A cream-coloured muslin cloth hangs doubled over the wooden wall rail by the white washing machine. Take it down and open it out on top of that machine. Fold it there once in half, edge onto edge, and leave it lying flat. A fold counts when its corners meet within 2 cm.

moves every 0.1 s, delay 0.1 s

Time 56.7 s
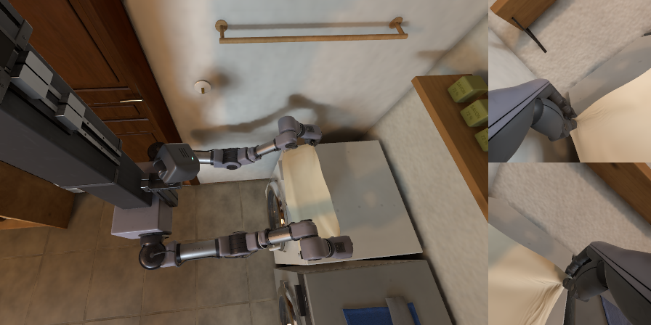C566 R609735267535594503593465509000t517545621i521557625m505546625r489552620l472549609e507748267 L598734383535594503407535491000t514460623i521450625m505452624r489453622l472451610e496746366

R536510505501500490500 L536510504501500490500
R530508504501500489500r500499500 L531508503501500489500
R522506503501500490500 L523506502501500490500
R505503501500500495500 L505503500501500495500
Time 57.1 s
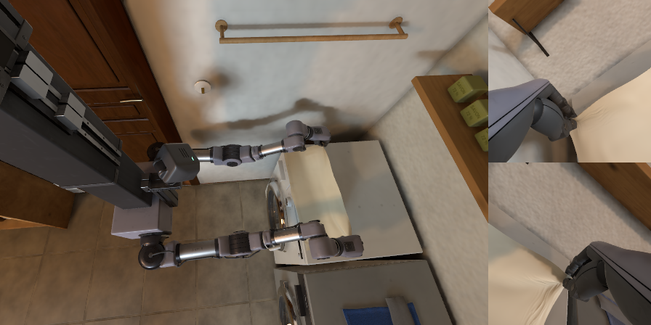C566 R623738268546589504588454509000t517545621i521557625m505546625r489551620l472549609e507742266 L612737384546589504412546491000t514461623i521450625m505452624r489453622l472451610e496739367

R488501499500500501500r500499500 L488501498500500501500
R474500497500500504500 L474500496500500504500
R467501496500500504500r500499500 L467501496499500504500
R465505496r500499500 L465505496
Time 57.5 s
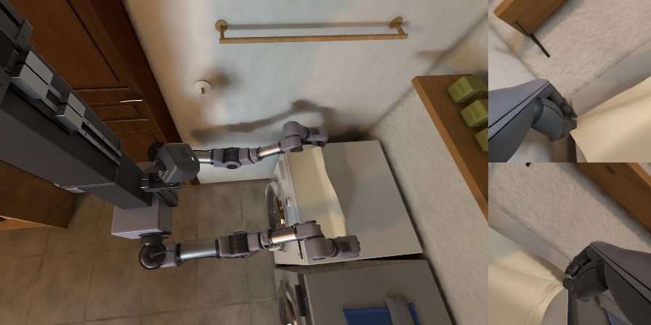C566 R617739268545589505589454509000t517545621i521557625m505546625r489550620l472549609e507748266 L606738384545589504411546491000t514461623i521450625m505452624r489453622l472451610e496746366

R467509497 L467509497
R474512498r500499500 L474511497
R480511498 L480511498
R490506499r500499500 L490506499
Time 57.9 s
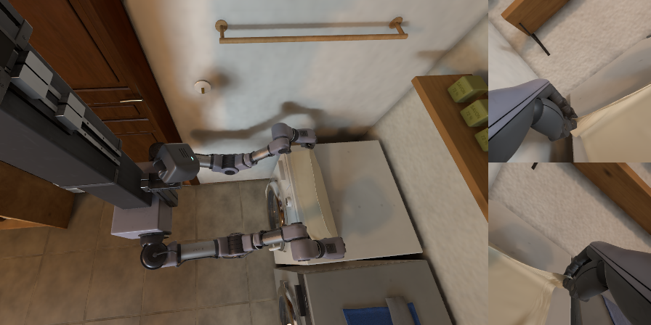C566 R605742267544589504589455509000t517545621i521557625m505546625r489549620l472549609e504763267 L594741382545589504411545491000t514461623i521450625m505452624r489453622l472451610e493761364

Rr500499500
R500500500
Rr500499500 L501500500
hold
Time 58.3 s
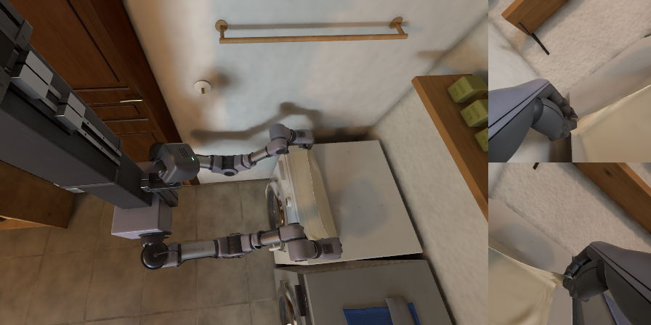C566 R603743267544590505589456509000t517545621i521557625m505546625r489548620l472549609e503766267 L592742382544590504411544491000t514461623i521450625m505452624r489453622l472451610e492764364

Rr500499500
Rr500499500
hold
R499500500r500499500 L499501500
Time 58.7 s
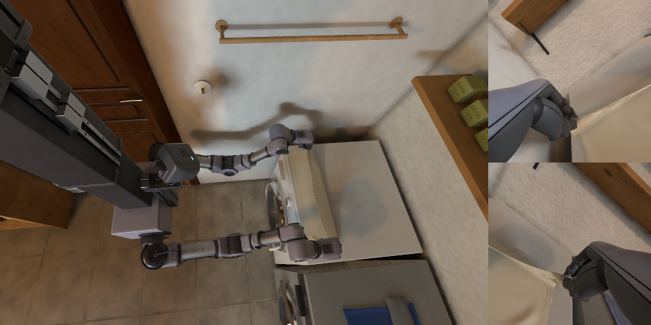C566 R603743267544590504589456509000t517545621i521557625m505546625r489547620l472549609e503766267 L592742382544590504411544491000t514461623i521450625m505452624r489453622l472451610e492764364

R494504499500500497500 L492504499501500497500
R488508499500500493500r500499500 L485510498502500493500
R482515499501500489500 L477517497502500488500
R480518499502500486500r500499500 L474521498502500486500
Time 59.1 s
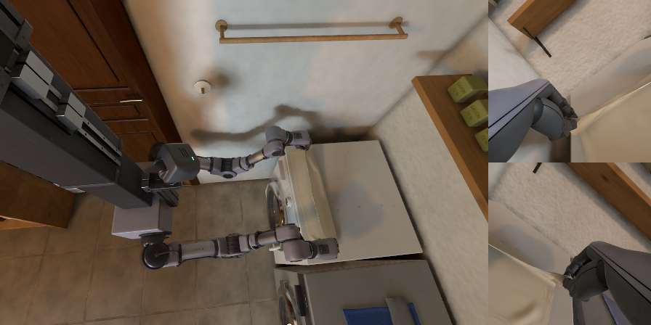C566 R600745266550586504586450509000t517545621i521557625m505546625r489546620l472549609e501771267 L589744382550586505414550492000t514461623i521450625m505452624r489453622l472451610e490770363

R483519499502500486500 L478521499502500487500
R489517499501500488500r500499499 L485518499501500488500
R494516500501500489500r500499499 L490516499501500489500
R495517500501500490500r500499500 L491517500501500490500
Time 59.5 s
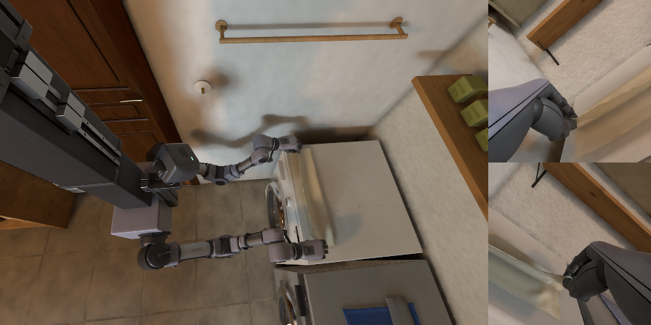C566 R595752266565576506575435508000t517545621i521557625m505546625r489545619l472549609e491788267 L581752381565575507425566493000t514461623i521450625m505452624r489453622l472451610e480788359

R495517500501500491500 L493516500501500491500
R497513500501500494500 L495513500500500494500
R500507500501500497500r500499500 L499507500500500497500
hold
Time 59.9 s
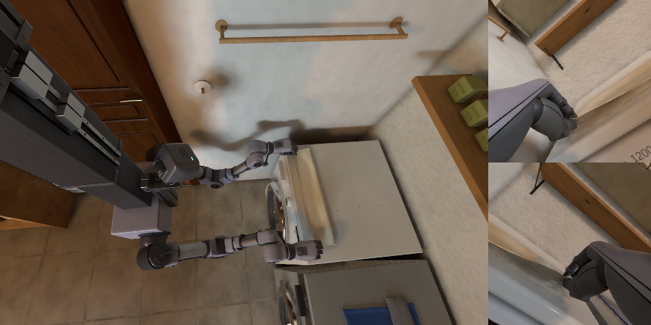C566 R593758266573568507568427507000t517545621i521557625m505546625r489544619l472549609e484797267 L578758381573568507433574493000t514460623i521450625m505452624r489453622l472451610e473798357

hold
R500500500r500499500
hold
hold
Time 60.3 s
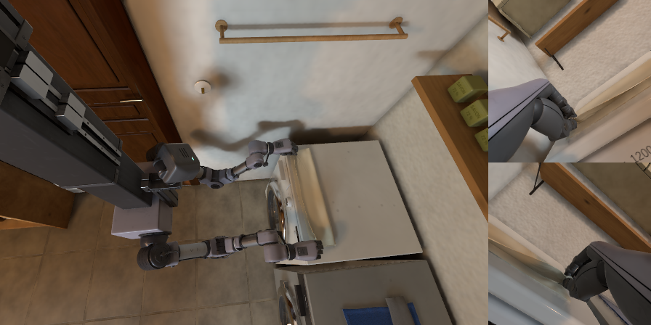C566 R594758266573568507567426506000t517545621i521557625m505546625r490543619l472549609e484798267 L579758381573567507433574494000t514460623i521450625m505452624r489453622l472451610e472798357

Rr500499500
Rt503529483m500489493 Lt506465481
Rt502522489i499483493m500494495r500503500l500502500 L500499500t505472487i499518492m500506497r500497500l500498500
R501499500500500499500t499506498i499492497m500502498r499509502l499505500 L500499500500500499500t502487496i500506497m500499499r500495500l498493501
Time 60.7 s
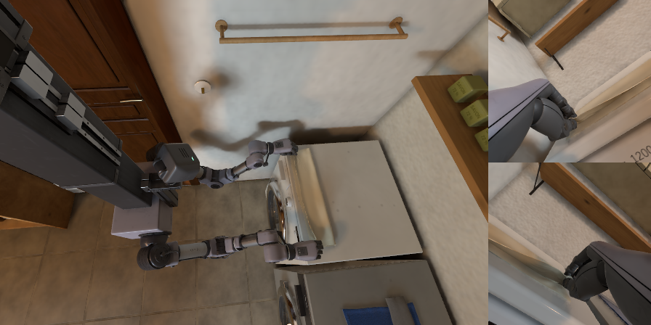C566 R594758266573568507567426506000t517545621i521557625m505546625r490542619l472549609e484798267 L579758381573567507433574494000t514460623i521450625m505452624r489453622l472451610e472798357

R501498500t498491503i500501500m500512501r499512502l498508500 L501498500t501502501i501493500m500491501r499492500l498491500
R501498500t498492503i500498500m500509501r499510502 L501498500t501500502i500496500m500494501r500495500l499497499
R501497500t498487503i500501500m500512501r499509501l499507500 L501497500t501504501i501494499m500493500r499494500l499497499
Rt499494501i500501500m500505500r500504500l499503500 L500497500i500497500m500497500r500497500
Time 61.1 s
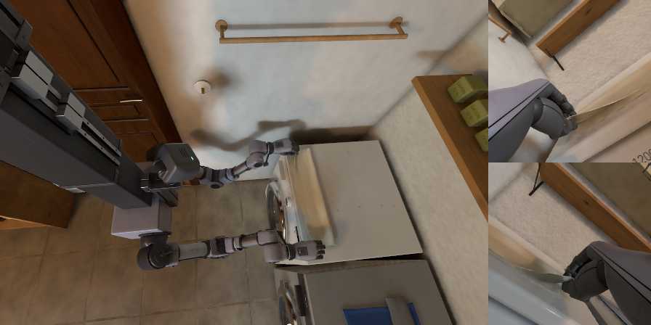C566 R594757266574567507567426507003t515539624i521557625m505556625r489555622l470557609e484798267 L579757381574567507434574494001t515461625i521445625m505445625r489446622l470445609e472798357

R499498500t500495500i500505500m500505500r499505500l499505500 L499497500t500505500i501495500m500495500r499494500l499494500
R496498500t500499500i500502500m500501500r500502500l500502500 L497498500t500502500i500499500m500499500r500498500l499497500
R491498499t500497500i500504500m500503500r500505500l499505500 L493499499500500501500t500504500i500496500m500496500r500496500l499495500
R487498499500500501500t500498500i500502500m500501500r500502500l500502500 L488499499t500502500i500499500m500499500r500499500l500498500
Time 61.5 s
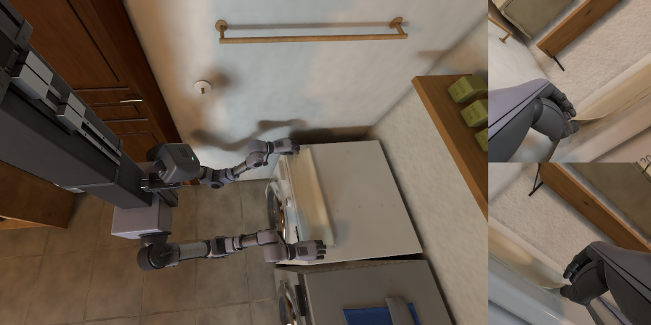C566 R593756266574567507567426506013t515533624i522560625m505561625r488560622l469561609e484798267 L578756381574567507433574494009t515465624i521441625m505441625r488441622l469440609e473798357

R485499498500500502500t500495500i500505500m500504500r500505500l499505500 L486499498500500502500t500505500i500495500m500496500r500495500l499496500
R484498498499500503500t500499500i500501500m500501500r500501500l500501500 L485497499500500502500t500502500i500498500m500499500r500498500l500499500
R484493496499500506500t500496500i500504500m500504500r500504500l499504500 L484493500499500505500t500504500i500496500m500496500r500496500l499496500
R484486495499500509500t500499500i500501500m500501500r500502500l500501500 L484487501499500509500t500501500i500499500m500498500r500499500l500499500
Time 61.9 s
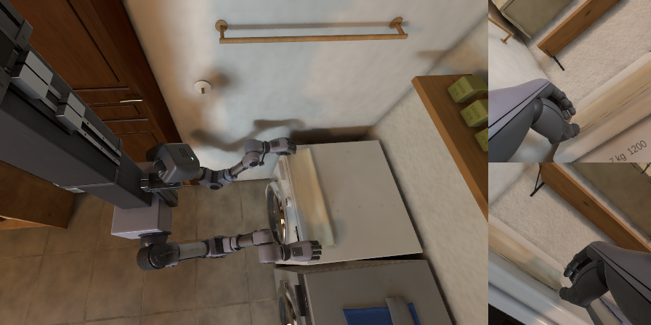C566 R587755265572569507569428507019t515530624i522564625m505564625r488564622l468565609e482799268 L572755381572569507431573493016t515469624i522437625m505438625r488437622l468436609e471799356

R488478492499500513500t500495500i500505500m500504500r500505500l499504500 L487478504498500514500t500504500i500496500m500495500r500496500l499496500
R493473490498500517500m500503500l499503500 L492472508498500517500t500505500i501495500m500495500r500495500l499495500
R498468490498500519500m500503500 L497468510498500519500t500505500
R501467490498500519500 L499467511498500519500r500497500
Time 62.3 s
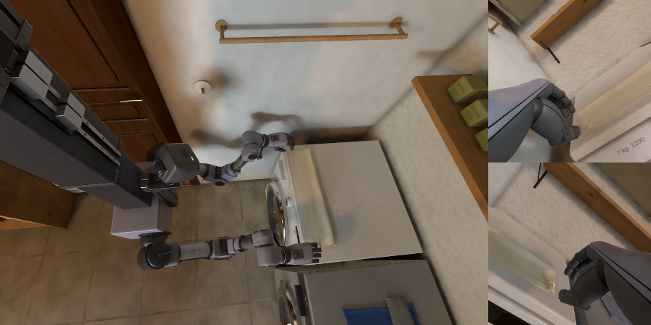C566 R581747262557582505582443508028t515525624i522569625m505568625r487569622l467569609e490791266 L567747383557582506418557492026t515474624i522433625m505432625r487432622l467431609e479790359

R501471491498500516500 L500471509498500516500i500499500m500499500
R500477492498500513500 L499477508499500513500
R500488496499500508500 L499488504499500508500
R500496499
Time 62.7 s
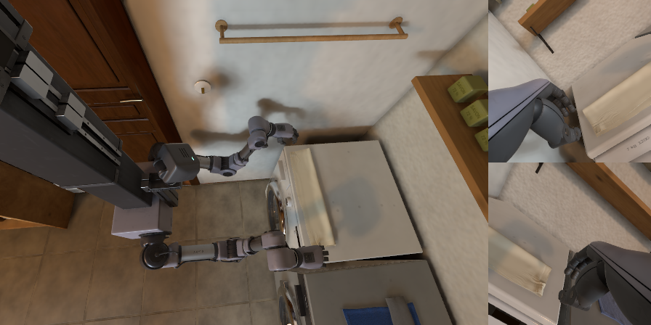C566 R581736258538592503592462509030t515525624i522569625m505569625r487570622l467570609e501772263 L566736387538592504408538491030t515475624i522431625m505431625r487430622l467430609e490772366

hold
hold
hold
hold
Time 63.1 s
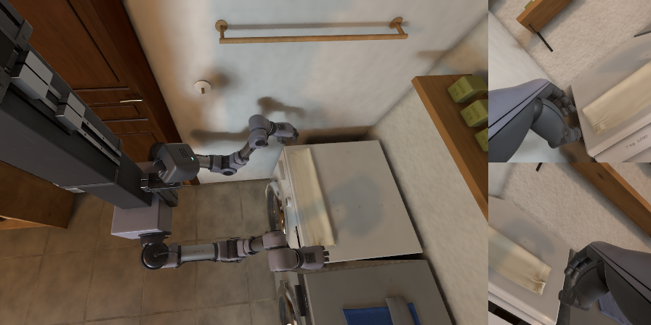C566 R581736258537593503592463509030t515525624i522569625m505569625r487570622l467570609e502770262 L566736387537593503408537491030t515476624i522431625m505431625r487430622l467430609e490770367

hold
L500500500
hold
hold
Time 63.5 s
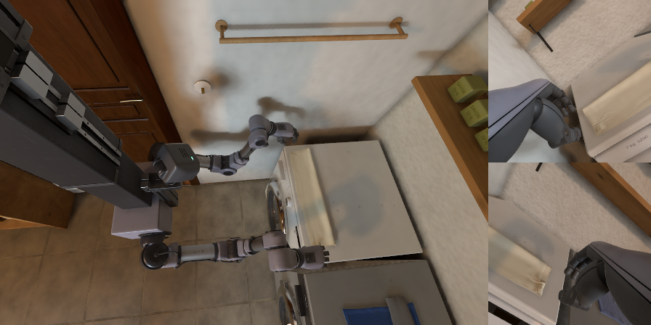C566 R581736258537593503592463509030t515525624i522569625m505569625r487570622l467570609e502770262 L566736387537593504408537491030t515476624i522431625m505431625r487430622l467430609e490770367

hold
hold
hold
hold
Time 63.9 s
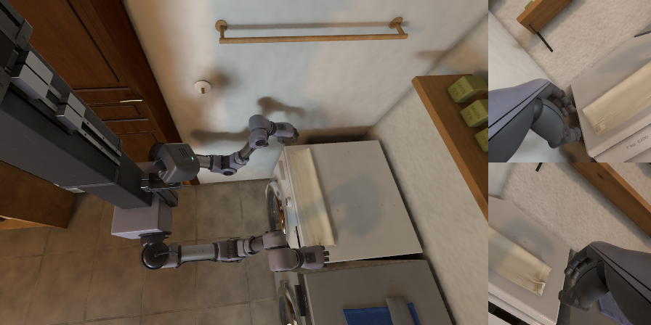C566 R581736258537593503592463509030t515525624i522569625m505569625r487570622l467570609e502770262 L566736387537593504408538491030t515476624i522431625m505431625r487430622l467430609e490770367

done
